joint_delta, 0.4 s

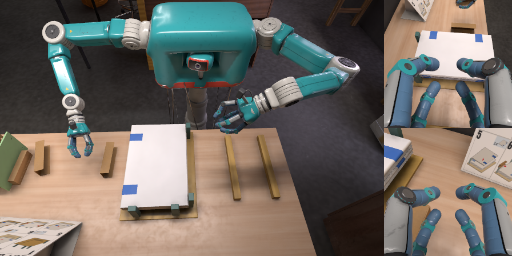R joints -26 88 -7 114 -11 -8 -143, 418 -502 163, 86 16 -49, -14 -84 -52, 32, tips 0 -22 123, 22 0 123, 0 23 123, -22 0 123. L joints 77 55 -56 106 -65 49 -70, 447 28 391, 5 -83 -56, -67 -44 59, 34, tips 0 24 123, 24 0 123, 0 -24 123, -24 0 123. Torso joints 572. Base. Camera 854 -97 955, -57 5 -82, 6 100 2

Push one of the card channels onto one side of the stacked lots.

R328197624590328502440499i500500500m500500500r499500500 L500501500500500500500501t500500500i500500500m500499500r499500500 B500500500
